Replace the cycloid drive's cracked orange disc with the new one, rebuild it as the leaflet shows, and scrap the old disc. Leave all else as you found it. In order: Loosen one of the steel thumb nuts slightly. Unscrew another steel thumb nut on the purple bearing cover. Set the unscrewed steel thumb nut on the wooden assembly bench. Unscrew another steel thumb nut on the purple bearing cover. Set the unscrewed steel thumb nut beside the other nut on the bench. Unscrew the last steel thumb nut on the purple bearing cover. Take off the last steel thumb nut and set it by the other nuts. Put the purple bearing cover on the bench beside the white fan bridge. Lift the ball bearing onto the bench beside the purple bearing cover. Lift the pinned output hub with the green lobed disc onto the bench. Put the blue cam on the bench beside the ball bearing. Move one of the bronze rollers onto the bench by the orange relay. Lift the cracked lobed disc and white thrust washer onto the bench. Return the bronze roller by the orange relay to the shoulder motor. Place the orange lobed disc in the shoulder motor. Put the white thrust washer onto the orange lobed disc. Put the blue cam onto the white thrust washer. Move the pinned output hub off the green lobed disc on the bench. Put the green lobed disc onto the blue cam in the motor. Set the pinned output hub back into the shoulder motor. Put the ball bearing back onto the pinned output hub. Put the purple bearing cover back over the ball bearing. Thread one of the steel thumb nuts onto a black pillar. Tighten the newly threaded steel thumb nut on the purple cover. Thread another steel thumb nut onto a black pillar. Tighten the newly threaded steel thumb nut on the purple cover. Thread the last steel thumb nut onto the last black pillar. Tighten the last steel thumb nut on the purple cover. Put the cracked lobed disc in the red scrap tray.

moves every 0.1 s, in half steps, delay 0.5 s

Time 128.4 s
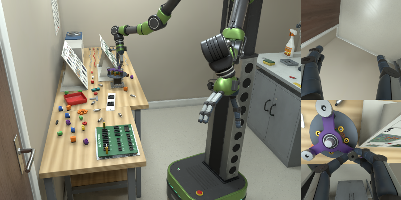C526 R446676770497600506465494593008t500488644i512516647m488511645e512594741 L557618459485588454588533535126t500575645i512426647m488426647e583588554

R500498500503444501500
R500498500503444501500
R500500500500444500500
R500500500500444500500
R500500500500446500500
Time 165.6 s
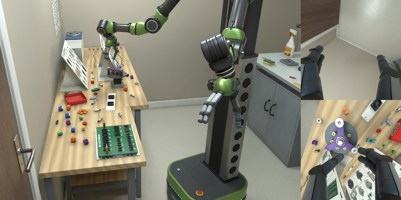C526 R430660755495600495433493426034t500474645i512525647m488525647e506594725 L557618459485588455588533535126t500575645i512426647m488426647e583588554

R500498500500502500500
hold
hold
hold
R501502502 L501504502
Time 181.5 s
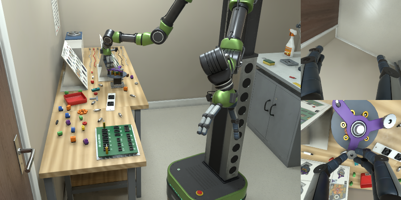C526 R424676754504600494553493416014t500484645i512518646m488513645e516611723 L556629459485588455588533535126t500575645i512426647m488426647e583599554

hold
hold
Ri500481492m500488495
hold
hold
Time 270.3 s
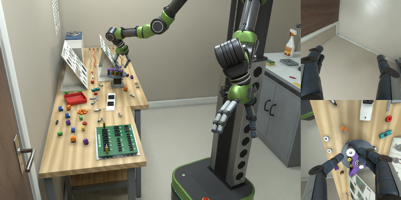C526 R450672746493600500402493484034t500474645i512525647m488525647e515593715 L564618443485588455588533535126t500575645i512426647m488426647e591587538

R502506499500578500500
R502506499500578500500
R502506499498578501500
R502506499498578501500
R502504499498578501500
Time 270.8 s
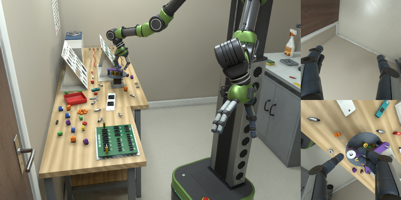C526 R450674746494600503410493543034t500474645i512525647m488525647e514591719 L564618443485588455588533535126t500575645i512426647m488426647e591587538

R500500500498578501500
R500498500500578500500
R500498500500578500500
R500500500500578500500
R500500500499578503500
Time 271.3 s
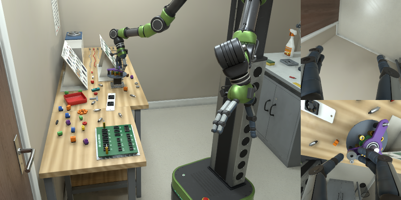C526 R450676745497600506451493587034t500474645i512525647m488525647e517593721 L564618443485588455588533535126t500575645i512426647m488426647e591587538

R500498500501576502500
R500498500501576502500
R498498501500578500500
R498500501498578501500
R498500501499578503500
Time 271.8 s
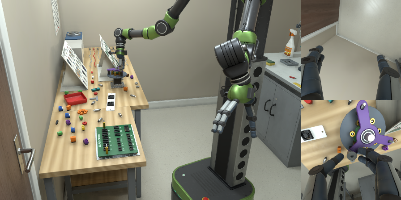C526 R449676745502600507510493599034t500474645i512525647m488525647e524597720 L564618443485588455588533535126t500575645i512426647m488426647e591587538

R498498501501578502500
R499498503501578502500
R499498503500576500500
R502500503500574500500
R501500502500570500500
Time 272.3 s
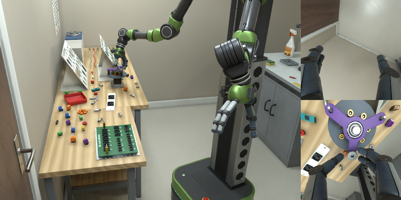C526 R449676745505600505565493576034t500474645i512525647m488525647e532602716 L564618443485588455588533535126t500575645i512426647m488426647e591587538

R501500502501562502500
R499498503501552502500
R502500503501538502500
R501500502500526500500
hold
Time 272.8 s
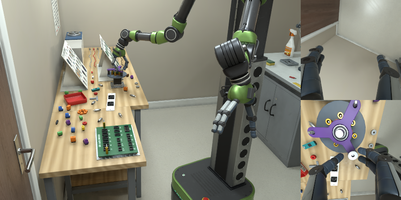C526 R448676746507600501596493526034t500474645i512525647m488525647e538605711 L564618443485588455588533535126t500575645i512426647m488426647e591587538

hold
R501498502
hold
hold
hold
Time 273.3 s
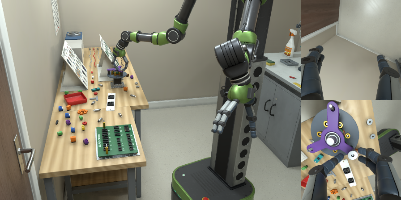C526 R448676746507600499599493488034t500474645i512525647m488525647e540606709 L564618443485588455588533535126t500575645i512426647m488426647e591587538

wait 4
Rt500504500i500494499m500495500
hold
Rt500504500i500494500m500495500
Rt500504500i500499500m500495500
Rt500504500i500501500m500495500
Rt500504501m500495500
R501500502t500504501m500500499
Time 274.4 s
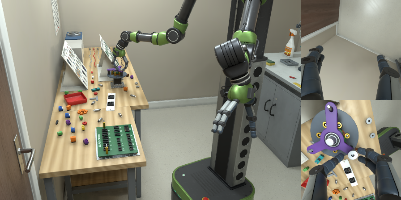C526 R448676746507600499599493486030t500476645i512523647m488523647e540606709 L564618443485588455588533535126t500575645i512426647m488426647e591587538

Rt500505500m500500499
Rt500506500
Rt500502500i500499500
Rt500505498i500495499m500495499
Rt500510495i500491497m500490497
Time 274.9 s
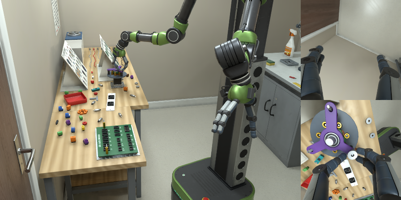C526 R448676746507600499599493486022t500482646i512522647m488518647e540606709 L564618443485588455588533535126t500575645i512426647m488426647e591587538

Rt500513494i500489497m500488496
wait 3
R503498501500494500500
R502498499500486500500
R504498499500472500500
R504498499500462500500t500510495i500492497m500491497
R504498499500454500500
R503498501500448500500t500512495i500491497m500490497
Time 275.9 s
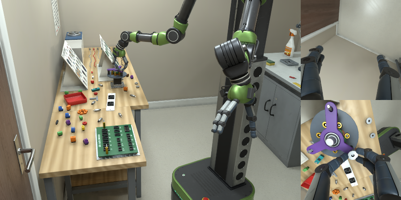C526 R448676746507600499599493486016t500486645i512520646m488518646e540606709 L564618443485588455588533535126t500575645i512426647m488426647e591587538

R503498501500446500500t500511496i500493498m500491497
R504498499498444501500t500509497i500494498m500493498
R504498499498444501500t500510496i500493498m500492497
R503498501498444501500t500512496i500492498m500491497
R503500501500446500500t500513495
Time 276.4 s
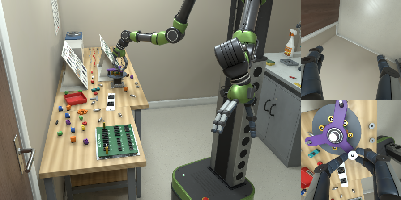C526 R448676745507600501599493512017t500485645i512520646m488518646e539606710 L564618443485588455588533535126t500575645i512426647m488426647e591587538

R503500501500446500500
R503500501500446500500i500491497m500490497
R504500502500446500500
R504500502500446500500
R504500502499446498500
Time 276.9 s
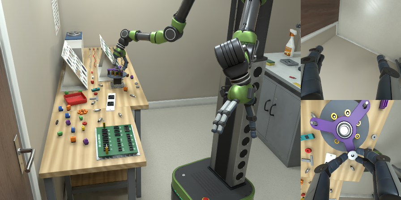C526 R449676745506600503585493552017t500485645i512520646m488518646e536605713 L564618443485588455588533535126t500575645i512426647m488426647e591587538

R504498502499444498500
R501500502499444498500
R501500502500444500500
R501498502500446500500
R502498503500446500500
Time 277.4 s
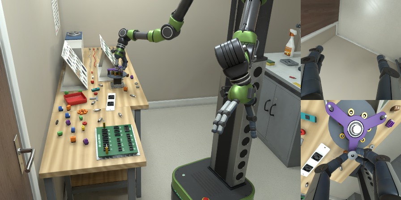C526 R449676745504600506556493582016t500485645i512520646m488518646e532602716 L564618443485588455588533535126t500575645i512426647m488426647e591587538

R501500504500446500500
R501500504500446500500
R501498504500444500500
R501500504500444500500
R501500504502444499500
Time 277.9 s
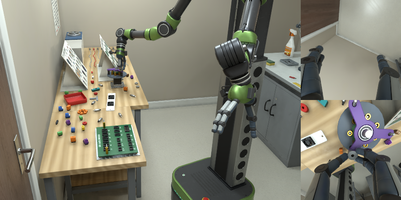C526 R450676745501600507516493598016t500485645i512520646m488518646e526599719 L564618443485588455588533535126t500575645i512426647m488426647e591587538

R501500504502446499500
R499498503502446499500
R499498503500446500500
R499500503500444500500
R498498504500444500500
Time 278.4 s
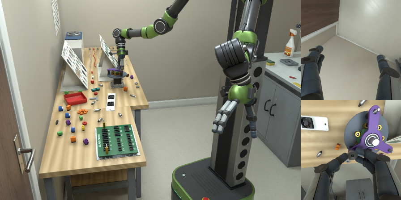C526 R450676745498600506474494596016t500485645i512520646m488517646e521595721 L564618443485588455588533535126t500575645i512426647m488426647e591587538

R498498504501444502500
R499498503501446502500
R498500504503446501500
R498500504502444499500
R498498504502444499500
